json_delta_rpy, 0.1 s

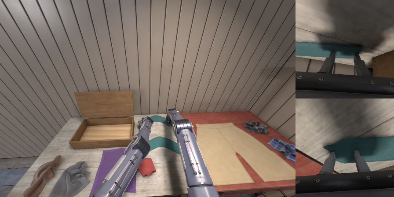R 744 -310 19, 32 -20 -93, 52 86 0, 44. L 771 -8 19, 65 21 -73, -31 95 0, 44. Base. Camera 63 -8 796, 83 -6 -56, -8 -100 0

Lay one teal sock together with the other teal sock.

{"right": {"position": {"x": 1.0, "y": -0.4, "z": -0.7}}, "left": {"position": {"x": 0.8, "y": -0.3, "z": -0.4}}}
